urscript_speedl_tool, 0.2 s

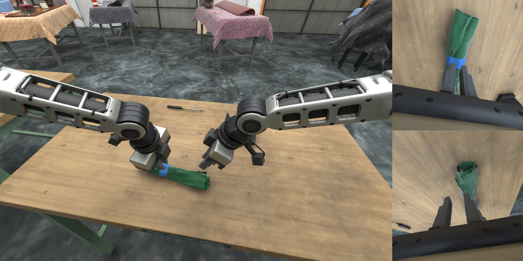R 26 393 296, -42 90 14, -30 0 -95, 24. L -102 415 301, 12 97 21, 35 -24 91, 10. Base. Camera 1326, 0 68 73, 100 0 0

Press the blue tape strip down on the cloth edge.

speedl(in_tool([0.000, 0.000, 0.000, 0.00, 0.00, 0.00]), a=5) # right
rq_move(199) # right
speedl(in_tool([0.007, 0.005, -0.030, 0.13, -0.18, -0.01]), a=5) # left
rq_move(216) # left
set_base([0.000, 0.000, 0.00])
